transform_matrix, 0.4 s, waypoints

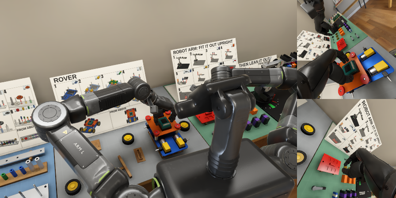R 454 -254 148, -6 -30 -95, 98 -18 0, 0, tips 15 36 125, 16 57 125, 6 44 74, -9 40 67, -21 39 60. L 419 -6 113, 0 -2 -100, -9 100 -2, 50, tips 15 -14 125, 24 -79 125, 7 -79 125, -10 -41 66, -22 -39 59. Base. Camera -156 249 758, 73 -23 -64, -30 -95 0
right matrix: 0.172 0.983 -0.057 0.454 0.936 -0.181 -0.302 -0.254 -0.307 -0.001 -0.952 0.148; gripper: 0.000; thumb: 0.015 0.036 0.125; index: 0.016 0.057 0.125; middle: 0.006 0.044 0.074; ring: -0.009 0.040 0.067; little: -0.021 0.039 0.060
left matrix: -0.996 -0.085 -0.004 0.419 -0.085 0.996 -0.018 -0.006 0.005 -0.018 -1.000 0.113; gripper: 0.050; thumb: 0.015 -0.014 0.125; index: 0.024 -0.079 0.125; middle: 0.007 -0.079 0.125; ring: -0.010 -0.041 0.066; little: -0.022 -0.039 0.059
base: 0.000 0.000 0.000

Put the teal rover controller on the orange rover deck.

right matrix: 0.172 0.984 -0.057 0.453 0.936 -0.181 -0.303 -0.254 -0.308 -0.002 -0.951 0.148; gripper: 0.001; index: 0.015 0.057 0.125
left matrix: -0.996 -0.085 -0.005 0.420 -0.085 0.996 -0.018 -0.005 0.006 -0.017 -1.000 0.131; little: -0.022 -0.039 0.060
